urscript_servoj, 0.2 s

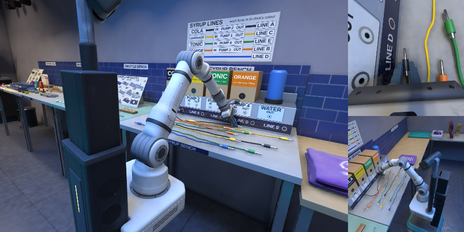R joints -3 30 94 -43 38 111, 715 -63 21, 42 -40 -81, -90 -28 -33, 14. Torso joints 331. Base. Camera -331 -458 348, 72 64 -27, 67 -74 4
servoj([-0.0473, 0.5268, 1.6360, -0.7507, 0.6689, 1.9395])
rq_move(221)
set_torso([0.331])
set_base([0.000, 0.000, 0.0000])

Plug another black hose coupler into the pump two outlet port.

servoj([-0.0481, 0.5089, 1.6284, -0.7284, 0.6853, 1.9087])
rq_move(255)
set_base([0.000, 0.000, 0.0001])
